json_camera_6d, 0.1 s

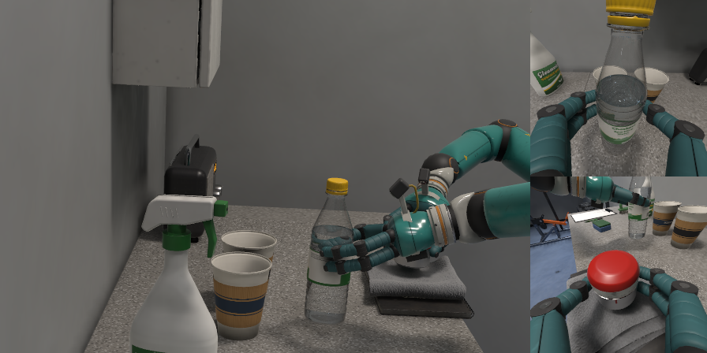R 257 123 1349, -38 57 -73, -92 -13 38, 55, tips 0 -41 145, 12 30 146, -12 31 146. L 101 110 1137, -96 24 15, 9 -23 97, 54, tips 0 37 145, 12 -33 146, -12 -34 147. Camera 503, 5 -97 -24
{"right": {"position": [0.257, 0.123, 1.349], "rotation": [-0.118, -0.810, -0.574, -0.917, -0.134, 0.376], "gripper": 0.055, "thumb": [0.000, -0.041, 0.145], "index": [0.012, 0.030, 0.146], "middle": [-0.012, 0.031, 0.146]}, "left": {"position": [0.101, 0.110, 1.137], "rotation": [-0.267, -0.942, -0.204, 0.089, -0.235, 0.968], "gripper": 0.054, "thumb": [0.000, 0.037, 0.145], "index": [0.012, -0.033, 0.146], "middle": [-0.012, -0.034, 0.147]}}

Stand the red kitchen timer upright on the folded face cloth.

{"right": {"position": [0.258, 0.122, 1.349], "rotation": [-0.117, -0.810, -0.574, -0.917, -0.133, 0.375], "gripper": 0.040, "thumb": [0.000, -0.006, 0.135], "index": [0.012, 0.002, 0.137], "middle": [-0.012, 0.004, 0.138]}, "left": {"position": [0.102, 0.109, 1.137], "rotation": [-0.266, -0.942, -0.204, 0.089, -0.235, 0.968], "gripper": 0.039, "thumb": [0.000, 0.027, 0.143], "index": [0.012, -0.026, 0.145], "middle": [-0.012, -0.026, 0.145]}}
